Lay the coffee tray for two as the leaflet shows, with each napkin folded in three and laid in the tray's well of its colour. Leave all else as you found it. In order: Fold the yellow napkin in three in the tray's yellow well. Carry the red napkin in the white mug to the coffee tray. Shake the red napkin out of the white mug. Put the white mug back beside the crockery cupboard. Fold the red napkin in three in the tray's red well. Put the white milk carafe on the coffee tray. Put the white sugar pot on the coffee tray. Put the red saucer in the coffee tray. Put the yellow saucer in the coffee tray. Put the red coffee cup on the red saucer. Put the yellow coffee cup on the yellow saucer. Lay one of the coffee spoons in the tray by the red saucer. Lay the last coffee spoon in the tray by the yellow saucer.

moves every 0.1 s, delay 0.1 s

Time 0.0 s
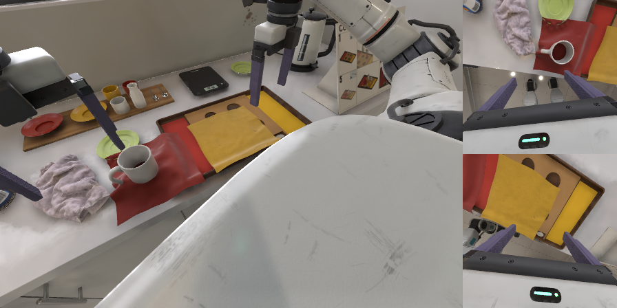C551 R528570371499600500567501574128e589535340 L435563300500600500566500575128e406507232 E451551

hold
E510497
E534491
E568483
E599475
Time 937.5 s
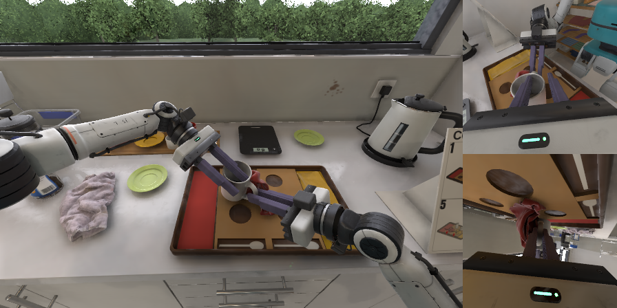C539 R515602327432539562433501426014e599610230 L509593326574552458450501413042e417548293 E497539

L508486495497501491500
L508485495
hold
hold
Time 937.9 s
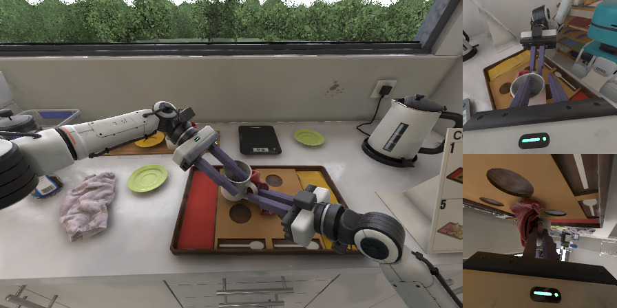C539 R515602327432538562433502426014e600610230 L509592326575552458451501413042e417548293 E497539

hold
L508486496497502491500
L509485496497502490500
L509484495
L509483495497501490500
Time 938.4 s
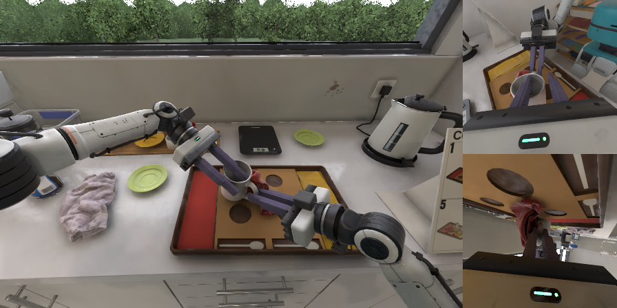C539 R515602327432538562433502426014e599610230 L509592326575551458450501413042e417548293 E497539

hold
hold
L510484495497502490500
L511483494
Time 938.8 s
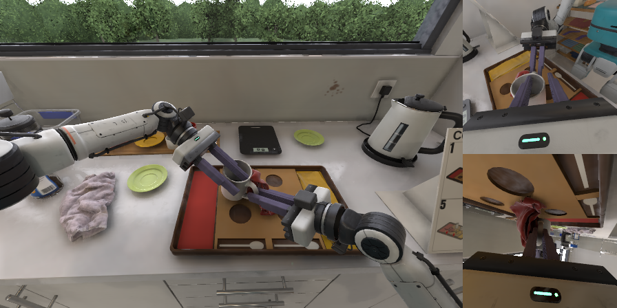C539 R515601327432538562433502426014e600610230 L509592326575551458451501413042e417548293 E497539

L512482493496503490500
L512482492
hold
hold
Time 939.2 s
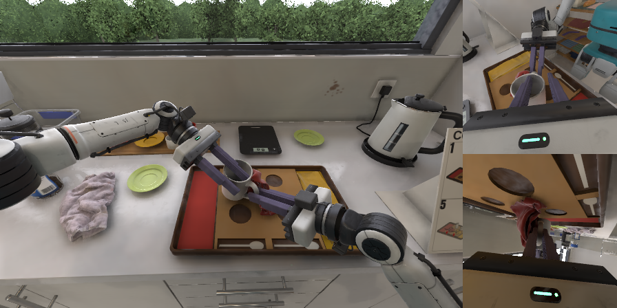C539 R516601327432538563433502426014e600610230 L509591326575551457450501413042e417548293 E497539

L512483493
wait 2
L512482492
L513482491497503489500
L514481491497504489500
L514481491
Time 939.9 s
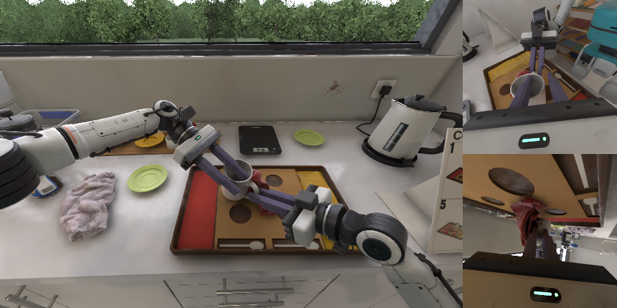C539 R516601327432537563433502426014e600610230 L509591326575551458450501413042e417548293 E497539

hold
hold
L513481491496504488500
L513480490
hold
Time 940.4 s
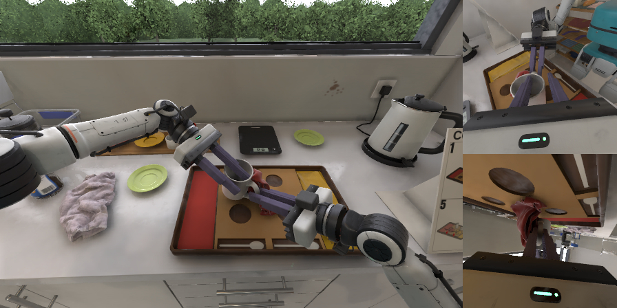C539 R516601327432537563432502426014e600610230 L509591326575551457450501413042e417547293 E497539

L514479490496505488500
hold
hold
hold
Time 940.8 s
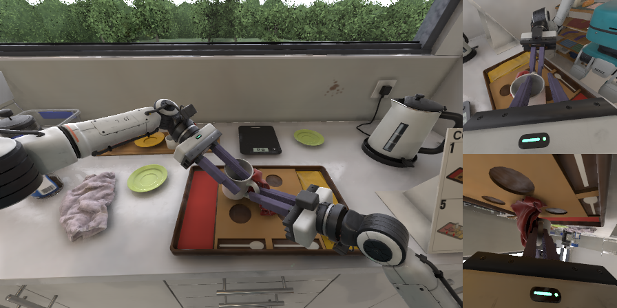C539 R516600327432537563432502426014e600610230 L509591326574551457449500414042e418547293 E497539

L514480489
L515479489496505488500
L516478488
L516478487
L516478487
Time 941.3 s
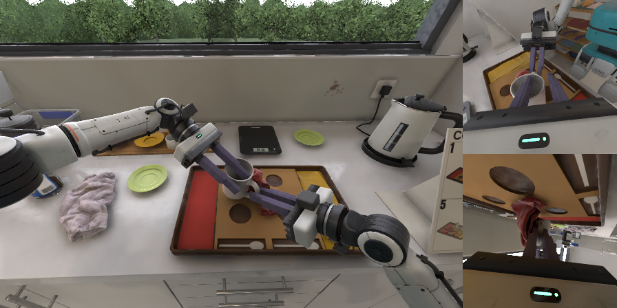C539 R516600327432536564432502426014e600610229 L510590326574552457449500414042e418547293 E497539

hold
hold
L516479488495506487500
L516478487
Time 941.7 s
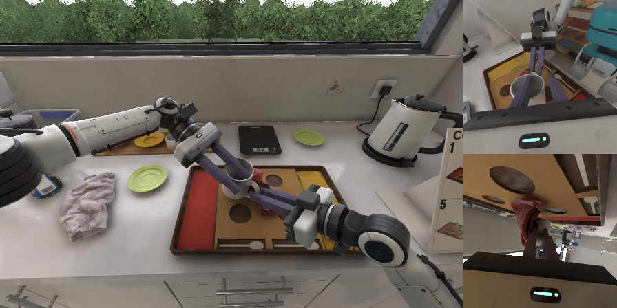C539 R516600327432536564432502427014e600610229 L510590326574552456449500414042e419547293 E497539

L517477486
hold
L517477486495506486500
hold
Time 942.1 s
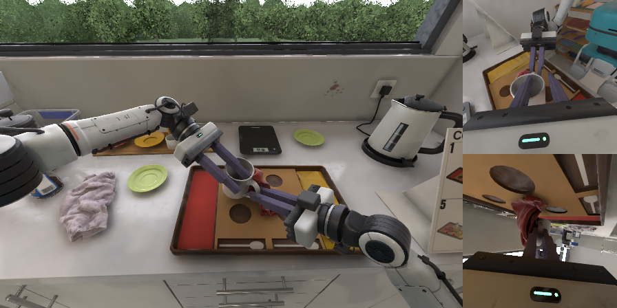C539 R516600327432536564432502427014e600610229 L510590326573552456449500414043e419547293 E497539

hold
L517477486
hold
L518476486495507486500
L518475485
hold
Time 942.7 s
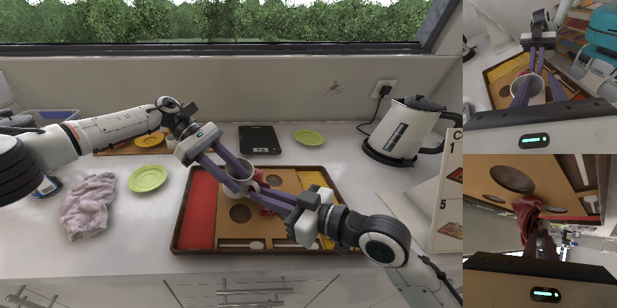C539 R516599327432536564432502427014e600610229 L510589326573552455448500415043e419546294 E497539

hold
hold
L517479486
L516482487496506486500
